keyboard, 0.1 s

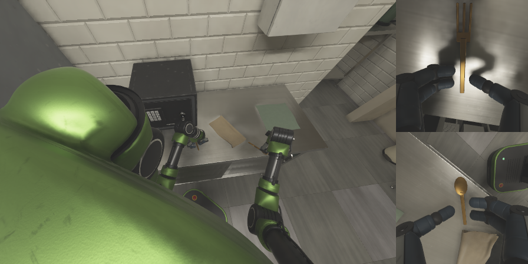R 396 718 325, -1 100 -1, -64 -2 -77, 22, tips 0 -20 130, 12 19 131, -12 19 130. L -7 769 360, -3 100 -1, 97 4 23, 21, tips 0 20 129, 12 -18 130, -12 -19 131. Camera 1670, 0 86 51, 100 0 0

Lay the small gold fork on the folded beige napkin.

L> a1 r1 w4
